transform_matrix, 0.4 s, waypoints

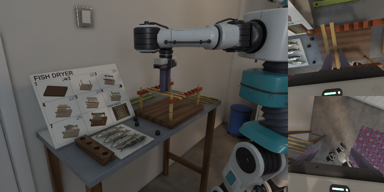R 340 -272 263, 0 0 -100, -77 -64 0, 128. L 339 380 141, 0 0 -100, 53 -85 0, 25. Base. Camera -530 732 412, 92 -25 -31, -27 -96 0
right matrix: 0.642 -0.767 0.001 0.340 -0.767 -0.642 0.002 -0.272 -0.001 -0.003 -1.000 0.263; gripper: 0.128
left matrix: 0.851 0.526 0.003 0.339 0.526 -0.851 0.000 0.380 0.003 0.002 -1.000 0.141; gripper: 0.025
base: 0.000 0.000 0.000

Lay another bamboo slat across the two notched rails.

left matrix: 0.851 0.526 0.004 0.352 0.526 -0.851 0.000 0.359 0.003 0.002 -1.000 0.157
